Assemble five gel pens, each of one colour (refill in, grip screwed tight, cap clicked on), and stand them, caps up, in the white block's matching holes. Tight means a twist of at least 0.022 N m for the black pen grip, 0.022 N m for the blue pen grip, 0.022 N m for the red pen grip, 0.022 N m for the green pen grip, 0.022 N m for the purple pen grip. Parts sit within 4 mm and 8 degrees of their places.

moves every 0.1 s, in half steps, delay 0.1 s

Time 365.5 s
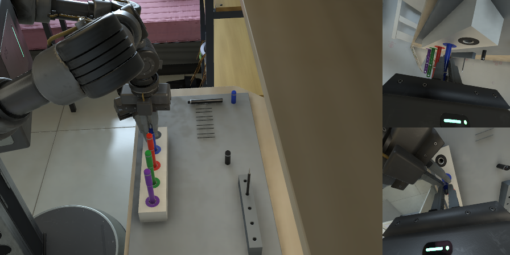C544 R469681433500600500599500486011e464586377 L468689433539548422589500545011e439666550

R498500499500632500500e502506496
R498502499500632500500
R498500499499632502500e503502499
R498500499499632502500
R498500499499632502500
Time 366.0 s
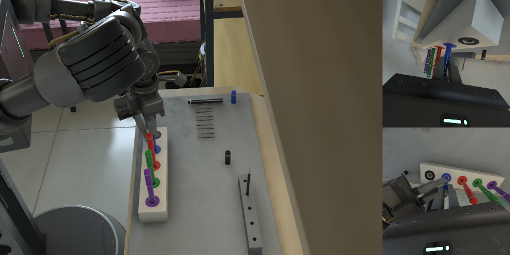C544 R469681433500600500531500405011e465587376 L468689433540548422589500545011e439666550

R498502499500632500500e501504498
R497500501500630500500
R497500501500632500500
R499500502501630503500e503504499
R500502500502630501500
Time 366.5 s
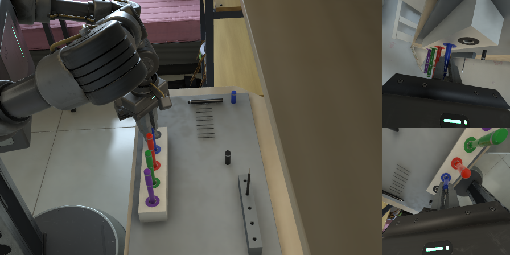C544 R468681433500600500429500430012e465589376 L468689433539548422589500545012e439666550

R500502500500632500500
R498500499500632500500e501504498
R500500500499630502500
R500500500499616502500
R500500500500596500500
